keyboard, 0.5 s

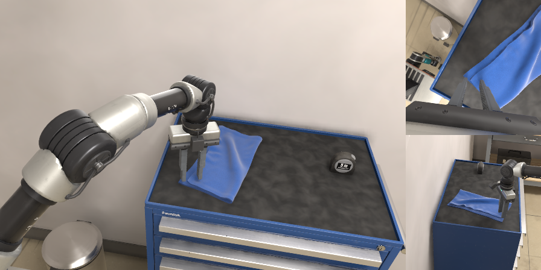R 12 723 767, -1 100 -1, 97 1 25, 36. Camera 1721, 4 60 80, 100 -6 0

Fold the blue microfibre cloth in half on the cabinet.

> d1 f12 w2 j1
